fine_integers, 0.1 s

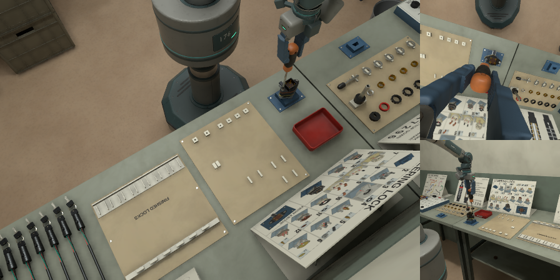R 516 -105 246, 1 2 -100, 27 96 3, 31. Camera 792 -682 964, -33 28 -90, 72 69 -5
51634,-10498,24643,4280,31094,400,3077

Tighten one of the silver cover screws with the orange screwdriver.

51187,-10496,24625,-3935,31334,347,6
